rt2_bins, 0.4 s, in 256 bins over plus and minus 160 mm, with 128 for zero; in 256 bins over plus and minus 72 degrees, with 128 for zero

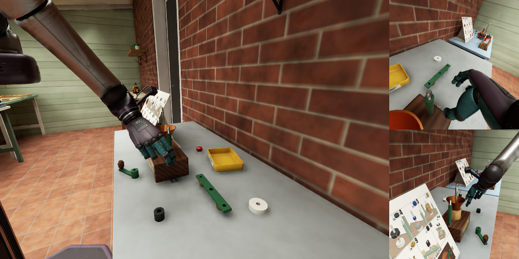R 363 -384 112, 37 -9 -92, -18 -98 2, 64, tips 15 7 124, 24 86 126, 7 86 125, -10 40 66, -22 39 59. Base. Camera 93 -791 348, 67 68 -31, 71 -71 -2

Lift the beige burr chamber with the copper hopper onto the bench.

0 103 179 143 122 108 65 58 128 125 128 128 131 128 128 131 128 128 128 128 128 128 128 128 128 128
